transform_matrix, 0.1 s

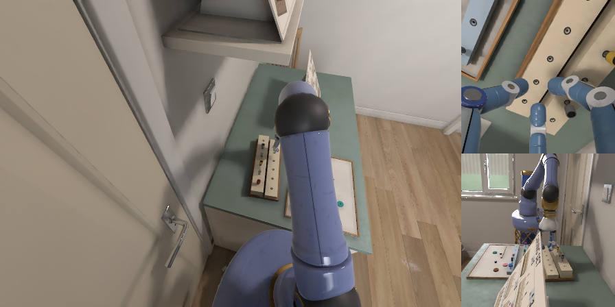R 581 116 120, 0 0 -100, -6 100 0, 25, tips 0 -20 146, 18 10 147, -18 10 146. Base. Camera 11 172 782, 57 17 -80, 28 -96 0
matrix: -0.998 -0.059 -0.001 0.581 -0.059 0.998 0.001 0.116 0.001 0.001 -1.000 0.120; gripper: 0.025; thumb: 0.000 -0.020 0.146; index: 0.018 0.010 0.147; middle: -0.018 0.010 0.146
base: 0.000 0.000 0.000

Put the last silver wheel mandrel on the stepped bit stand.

matrix: -0.999 -0.043 0.000 0.600 -0.043 0.999 0.000 0.070 0.000 0.000 -1.000 0.114
